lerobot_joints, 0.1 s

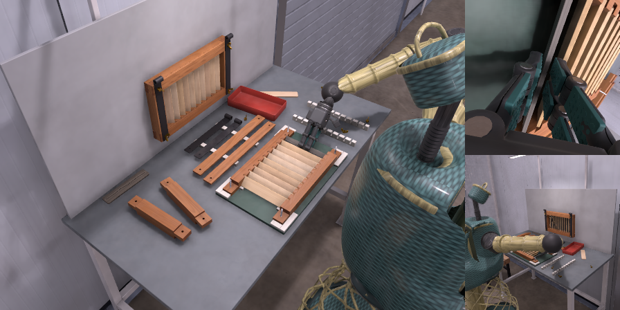R joints 134 72 28 131 -48 -40 20, 505 -219 36, -4 71 -71, -5 70 71, 14. Torso joints 599. Base. Camera -73 884 1127, 48 -54 -69, -75 -66 0
{"j1.pos": 134.3, "j2.pos": 72.4, "j3.pos": 28.2, "j4.pos": 131.4, "j5.pos": -47.6, "j6.pos": -40.2, "j7.pos": 20.3, "grip.pos": 13, "t1.pos": 598.6, "forward.pos": 0.0, "left.pos": 0.0, "turn_left.pos": 0.0}

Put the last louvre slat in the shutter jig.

{"j1.pos": 134.3, "j2.pos": 72.5, "j3.pos": 28.1, "j4.pos": 131.3, "j5.pos": -47.6, "j6.pos": -40.3, "j7.pos": 20.2, "grip.pos": 0, "t1.pos": 598.6, "forward.pos": -0.1, "left.pos": 0.0, "turn_left.pos": 0.0}
